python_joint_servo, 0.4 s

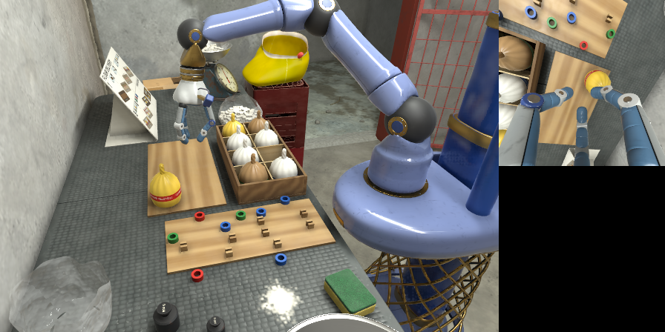R joints 64 51 71 81 -41 73 14, 567 -181 205, 13 14 -98, 98 -16 11, 31, tips 0 -24 146, 21 12 147, -20 12 146. Torso joints 455. Base. Camera 591 661 632, -18 -83 -53, -98 22 -1
arm.servo_j([1.115, 0.893, 1.234, 1.409, -0.708, 1.272, 0.238])
arm.gripper.move(0.031)
arm.move_thumb(0.000, -0.024, 0.146)
arm.move_index(0.021, 0.012, 0.147)
arm.move_middle(-0.020, 0.012, 0.146)
torso.move(0.455)
base.move(0.000, 0.000, 0.000)

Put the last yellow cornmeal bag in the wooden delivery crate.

arm.servo_j([0.666, 1.083, 1.034, 0.844, -0.854, 1.535, 0.191])
arm.gripper.move(0.032)
arm.move_thumb(0.000, -0.024, 0.147)
arm.move_middle(-0.021, 0.012, 0.147)
